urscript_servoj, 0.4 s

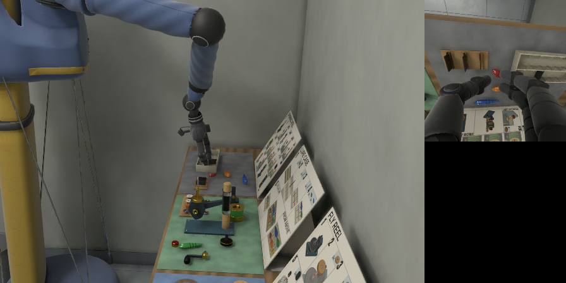R joints 80 36 -125 111 -45 -34 84, 642 -163 90, 25 5 -97, 28 95 12, 16, tips 0 -20 176, 15 18 178, -15 19 178. Torso joints 920. Camera 168 -2039 811, 25 92 -32, 97 -25 3
servoj([1.4005, 0.6225, -2.1738, 1.9293, -0.7883, -0.5879, 1.4622])
rq_move(228)
set_thumb([0.000, -0.020, 0.176])
set_index([0.015, 0.018, 0.178])
set_middle([-0.015, 0.019, 0.178])
set_torso([0.920])

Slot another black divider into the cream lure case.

servoj([1.4169, 0.6733, -2.1765, 1.8556, -0.9052, -0.3004, 1.4088])
set_middle([-0.015, 0.018, 0.178])
